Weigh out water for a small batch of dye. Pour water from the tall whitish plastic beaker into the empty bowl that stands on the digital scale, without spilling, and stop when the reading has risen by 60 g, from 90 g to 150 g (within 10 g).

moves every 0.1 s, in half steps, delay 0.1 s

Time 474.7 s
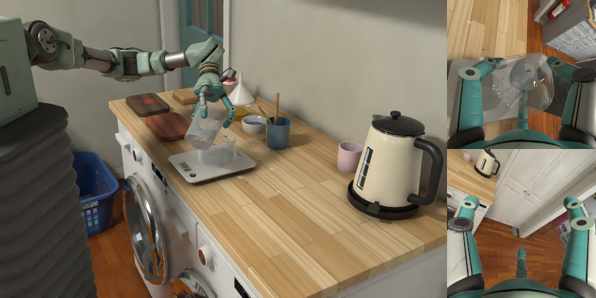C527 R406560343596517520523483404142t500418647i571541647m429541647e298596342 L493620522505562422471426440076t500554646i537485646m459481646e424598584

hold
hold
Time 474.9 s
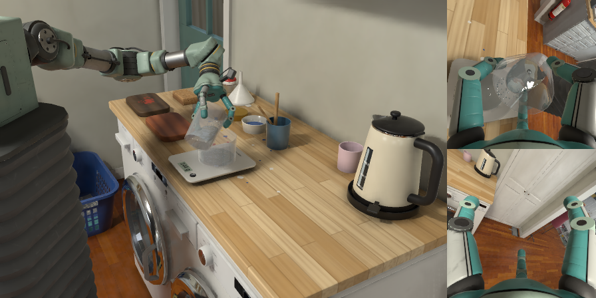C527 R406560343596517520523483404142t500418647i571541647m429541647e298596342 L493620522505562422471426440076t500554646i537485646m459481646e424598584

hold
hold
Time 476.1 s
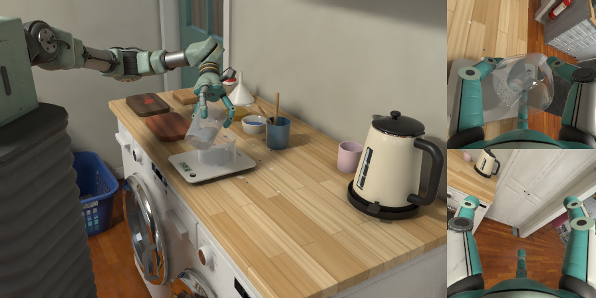C527 R406559343596517520523483404142t500418647i571541647m429541647e298596342 L493620521505563423469427438076t500554646i537485646m459481646e424598584

L515486435515514482500e548516464
L523484408519518479500e568518447
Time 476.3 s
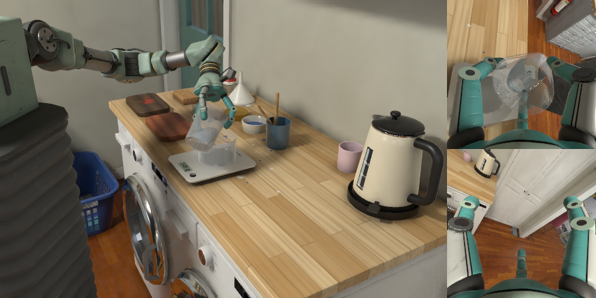C527 R406559343596517520523483404142t500418647i571541647m429541647e298596342 L494619517505566425464431437076t500554646i537485646m459481646e427599582

L531484388523520477500e584518431
L534486375523522474500e593520417
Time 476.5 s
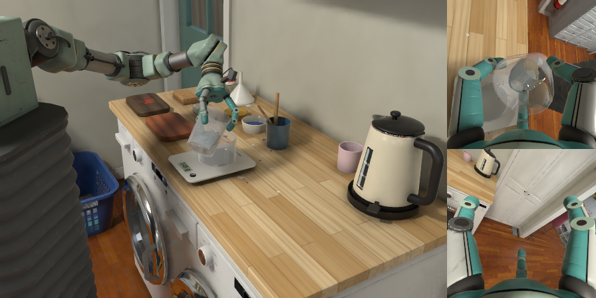C527 R406559343596517520523483404142t500418647i571541647m429541647e298596342 L497618509505570429457437435076t500554646i537485646m459481646e433601577

L536488371522520475500i481514493m527525488
L538490370522520475500
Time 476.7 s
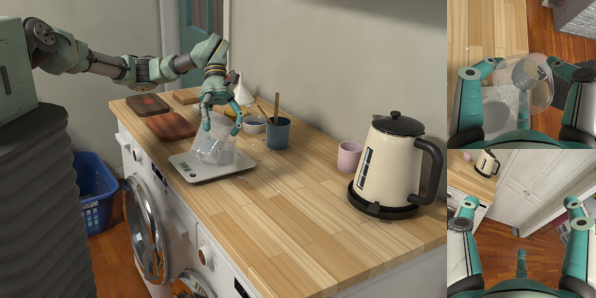C527 R406560343596517520523483404142t500418647i571541647m429541647e298596342 L500618499506574433449445434076t500554646i537485646m459481646e441602570

L538492370520518476500
L538494370521518478500e585508384
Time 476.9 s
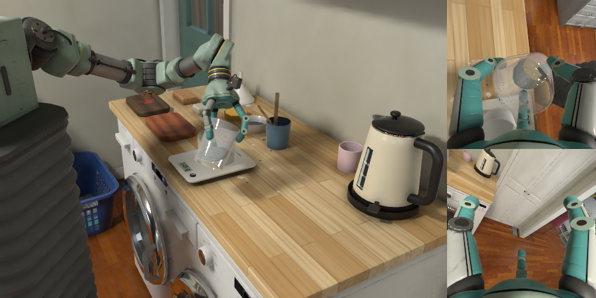C527 R406560343596517520523483404142t500418647i571541647m429541647e298596342 L503618488507578437442452434076t500554646i537485646m459481646e448603562

L539498372521518478500
L541502371520520476500
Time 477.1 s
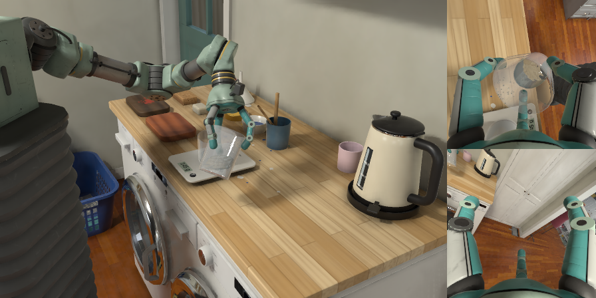C527 R406560343596517520523483404142t500418647i571541647m429541647e298596342 L506618481508580441437458435076t500554646i537485646m459481646e452603558

L542506372522520475500
L542510372522520475500e556498365
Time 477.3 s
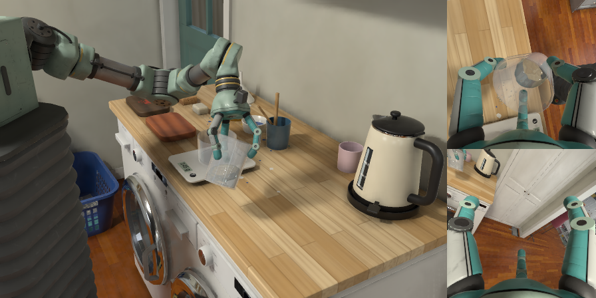C527 R406560343596517520523483404142t500418647i571541647m429541647e297596342 L510619468511583446430468437076t500554646i537485646m459481646e460603543

L542512375523522474500e547498362
L539520379525522473500
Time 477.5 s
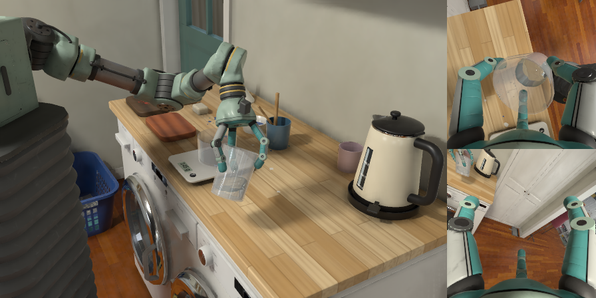C527 R406560343596517520523483404142t500418647i571541647m429541647e297596342 L514620458513586451424477439076t500554646i537485646m459481646e464603532

L539526385527524469500
L535532397527524469500
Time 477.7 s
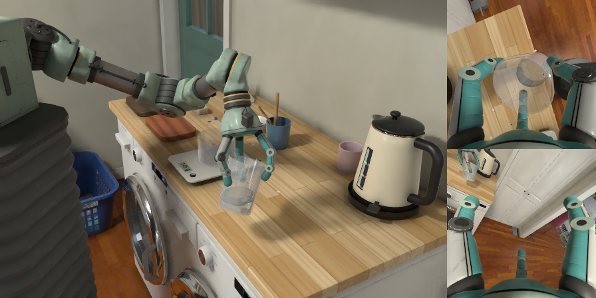C527 R406560342596517520523483404142t500418647i571541647m429541647e297596342 L517622448517588456419487443076t500554646i537485646m459481646e467603521

L531538412527526469500
L526542433528526470500
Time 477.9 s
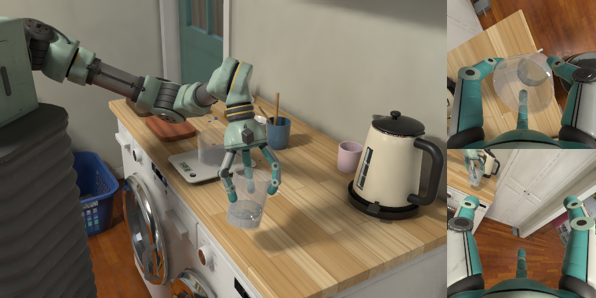C527 R406560342596517520523483404142t500418647i571541647m429541647e297596342 L520625440522590462414498448076t500554646i537485646m459481646e468603512

L520546449526524472500
L516548464522520475500
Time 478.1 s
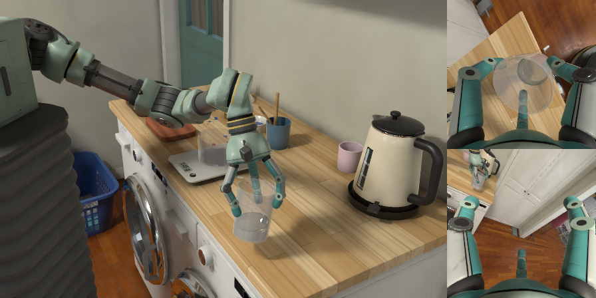C527 R406560342596517520523484404142t500418647i571541647m429541647e297596342 L522628436525591466412507453076t500554646i537485646m459481646e468603509

L512550475516516481500
L508544487511510488500
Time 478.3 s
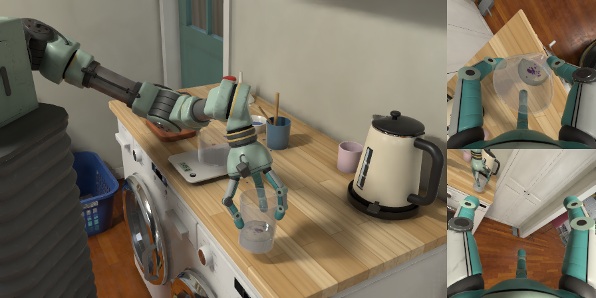C527 R406560342596517520523483404142t500418647i571541647m429541647e297596342 L524633433530591471410517460076t500554646i537485646m459481646e467604503

L503534493
L500520500
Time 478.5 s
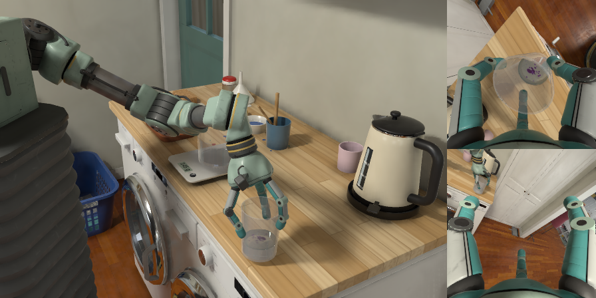C527 R406560342596517520523483404142t500418647i571541647m429541647e297596342 L525637432532591472410520462076t500554646i537485646m459481646e466606502

hold
hold
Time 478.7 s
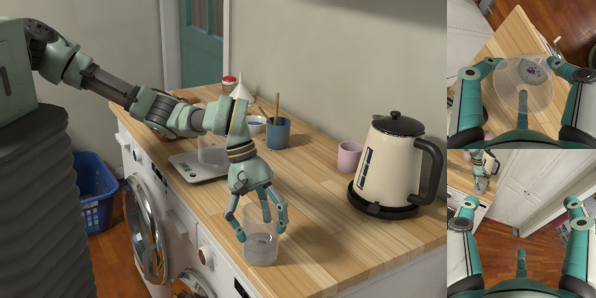C527 R406560342596517520523483404142t500418647i571541647m429541647e297596342 L525638432532591472410520463076t500554646i537485646m459481646e466606502

hold
hold
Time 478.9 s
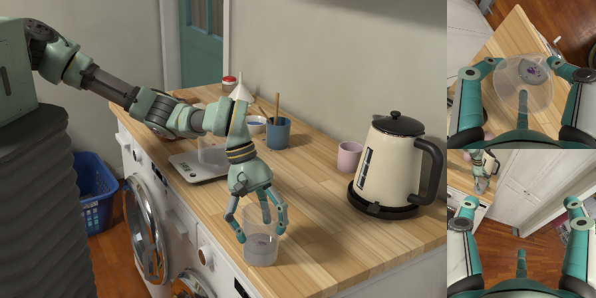C527 R406560343596517520523483404142t500418647i571541647m429541647e297596342 L525638432532591472410520463076t500554646i537485646m459481646e466607502

hold
hold
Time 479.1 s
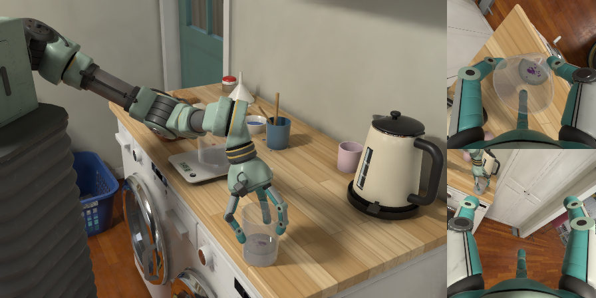C527 R406560342596517520523483404142t500418647i571541647m429541647e297596342 L525638432532591472410520463076t500554646i537485646m459481646e466607502

hold
L499494506
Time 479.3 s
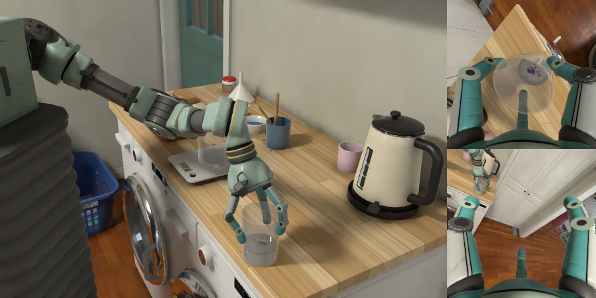C527 R406560342596517520523483404142t500418647i571541647m429541647e297596342 L525638432532591472410520462076t500554646i537485646m459481646e466607502

hold
hold
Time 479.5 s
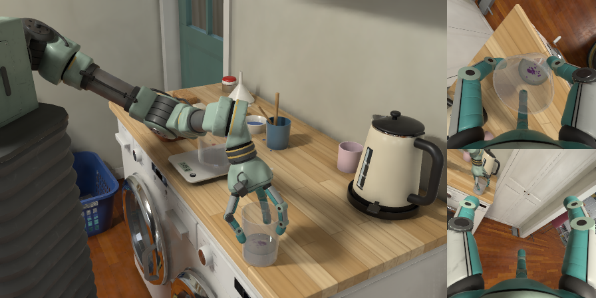C527 R406560342596517520523483404142t500418647i571541647m429541647e297596342 L525638432532591472410520462076t500554646i537485646m459481646e466607502

hold
hold
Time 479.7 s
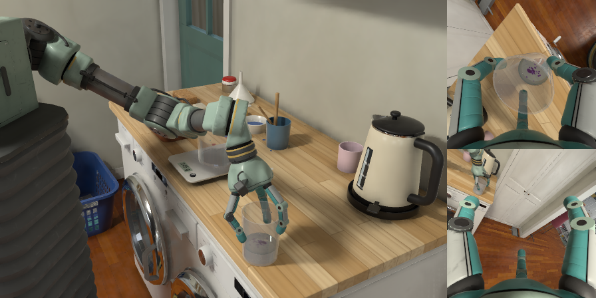C527 R406560342596517520523483404142t500418647i571541647m429541647e297596342 L525638432532591472410520462076t500554646i537485646m459481646e466607502

Lt500486499i490507498m515512496
Lt500499500i499500500m500500501
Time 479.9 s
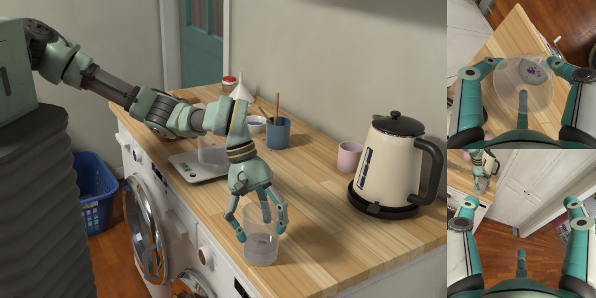C527 R406560342596517520523483404142t500418647i571541647m429541647e297596342 L525638432532591472410520462077t500555646i537485646m459481646e466606502

Lt500501500i501499500m499499500
Lt500502500i502499500m498499500
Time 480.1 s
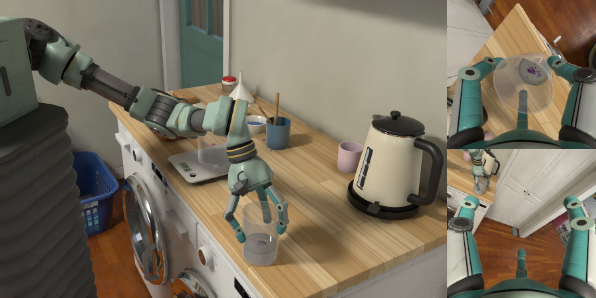C527 R406560342596517520523483404142t500418647i571541647m429541647e297596342 L525638432532591472410520462080t500556646i538484646m458480647e466606502

Lt500503500i503499500m498499499
Lt500505500i509494500m493495500
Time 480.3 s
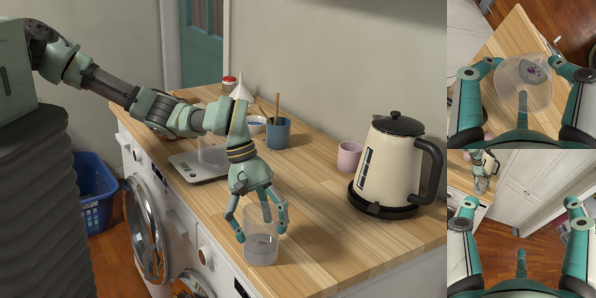C527 R406560342596517520523483404142t500418647i571541647m429541647e297596342 L525638432532591472410520462083t500558646i539484646m457479646e466606502

Li511490500m494494500
Lt500501500i508491500m496495500
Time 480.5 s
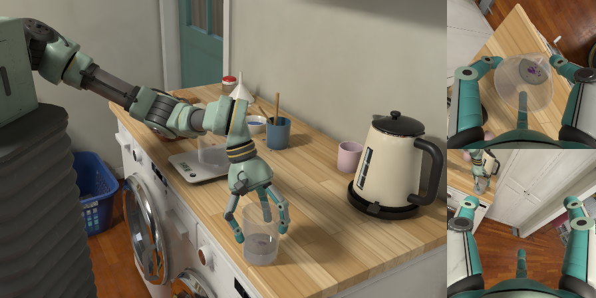C527 R406560342596517520523483404142t500418647i571541647m429541647e297596342 L525638432532591472410520462093t500561646i545479646m452476647e466606502

Lt500496500m499497500
Lt500494500i501497500
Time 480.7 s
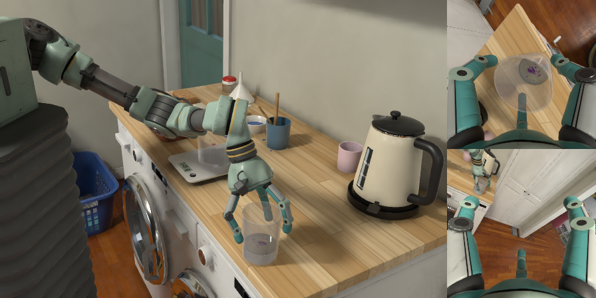C527 R406560342596517520523483404142t500418647i571541647m429541647e297596342 L525638432532591472410520462097t500560646i548474646m452473646e466606502

L498492504t500504500i507494500m493495500
L495482506t500515500i514490500m486491500
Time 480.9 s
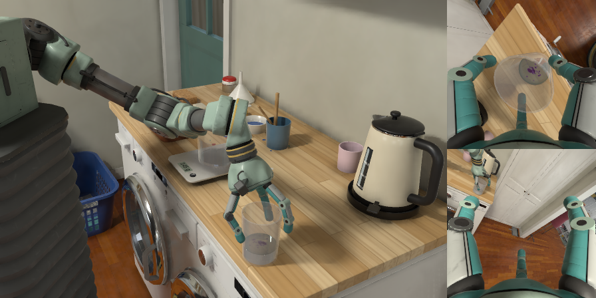C527 R406560342596517520523483404142t500418647i571541647m429541647e298596342 L525638432532591472410520462099t500558646i550472646m450472647e466606502

L491462509t500524500i520488500m480488500
L488440514i517490500m484490500
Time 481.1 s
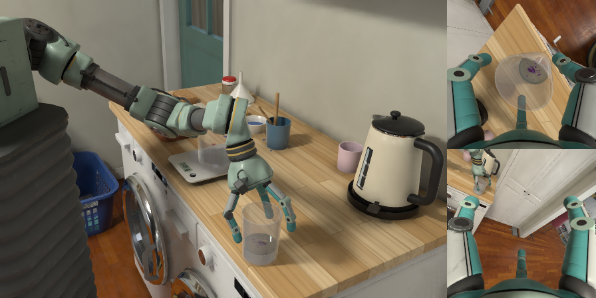C527 R406560342596517520523483404142t500418647i571541647m429541647e298596342 L524636433532591472410520462127t500572647i561465647m439465647e466606503

L485418520
L482400527i503498500m497498500
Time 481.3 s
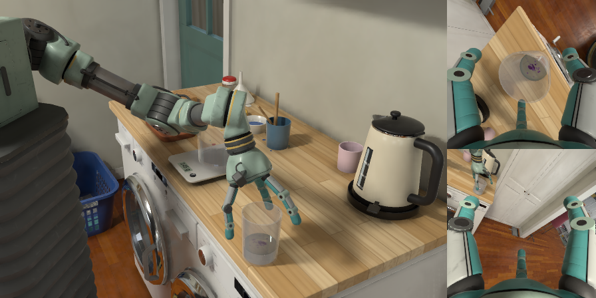C527 R406560342596517520523483404142t500418647i571541647m429541647e298596342 L524632433532591472410520462142t500581647i570460647m430460647e467605503

L481390533
L483384542e526440526
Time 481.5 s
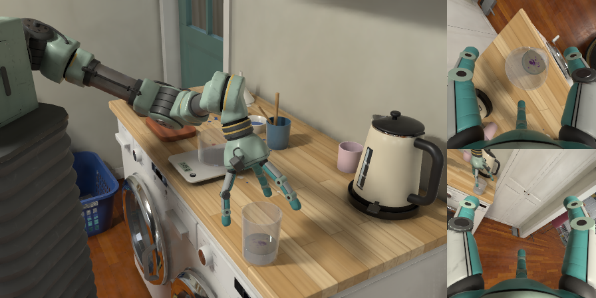C527 R406560342596517520523483404142t500418647i571541647m429541647e298596342 L522622436532590472410521462142t500582646i571459647m429459647e469599506

L486390546
L489402550
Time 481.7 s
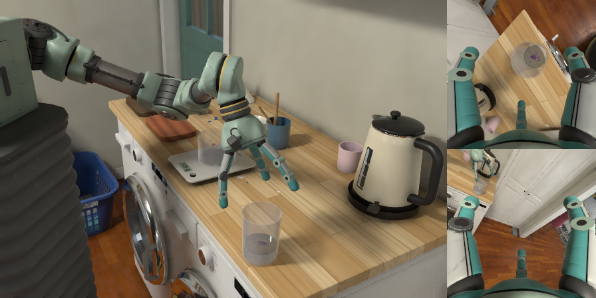C527 R406560343596517520523483404142t500418647i571541647m429541647e298596342 L521615438532590472410521462142t500582646i571459647m429459647e470597508

L493422546
L494442541
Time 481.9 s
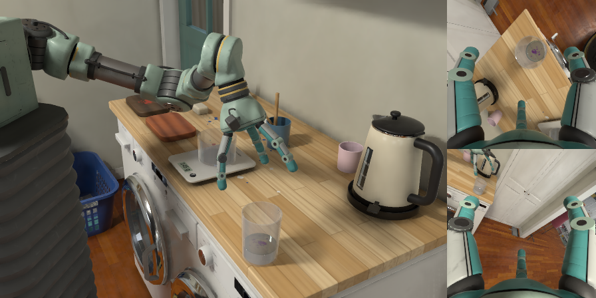C527 R406560342596517520523483404142t500418647i571541647m429541647e298596342 L521608442532590472410521462142t500582646i571459647m429459647e472592510

L496462530
L498478518
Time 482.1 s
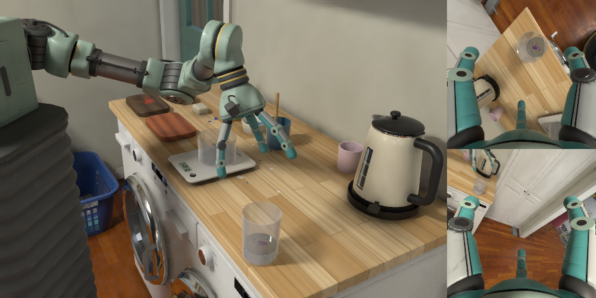C527 R406560343596517520523483404142t500418647i571541647m429541647e298596342 L520603445532590472410521462142t500582646i571459647m429459647e473588513

hold
hold
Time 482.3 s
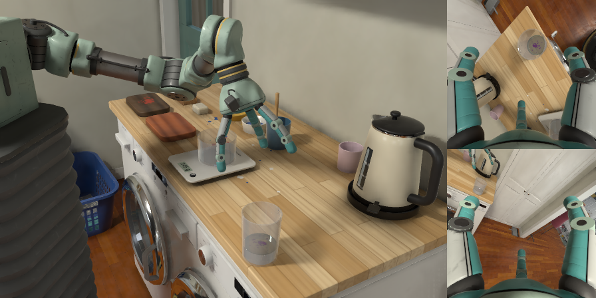C527 R406560343596517520523483404142t500418647i571541647m429541647e298596342 L520602446532591472410520462142t500582646i571459647m429459647e474586515

hold
hold
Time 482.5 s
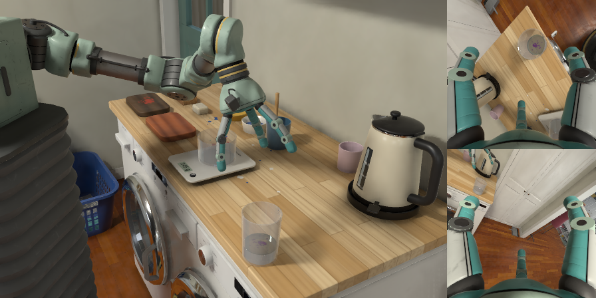C527 R406560342596517520523483404142t500418647i571541647m429541647e298596342 L520602446532591472410520462142t500582646i571459647m429459647e474586515

hold
hold
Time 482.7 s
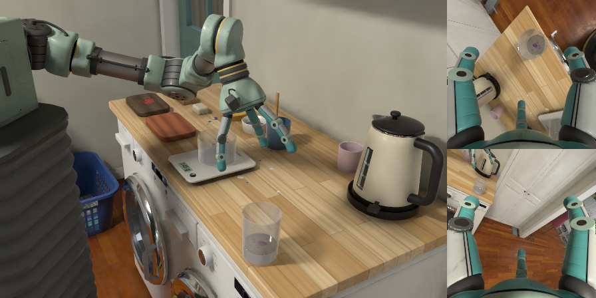C527 R406560342596517520523483404142t500418647i571541647m429541647e298596342 L520602446532591472410520462142t500582646i571459647m429459647e474586515

hold
hold
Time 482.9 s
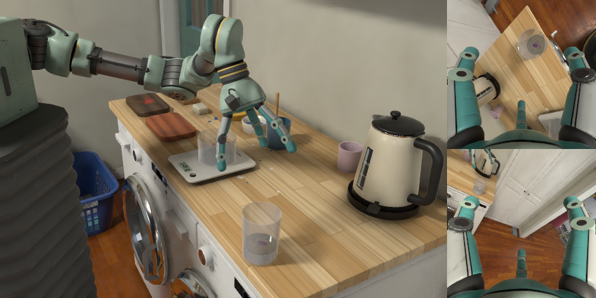C527 R406560343596517520523483404142t500418647i571541647m429541647e298596342 L520602446532591472410520462142t500582646i571459647m429459647e474586515

hold
hold
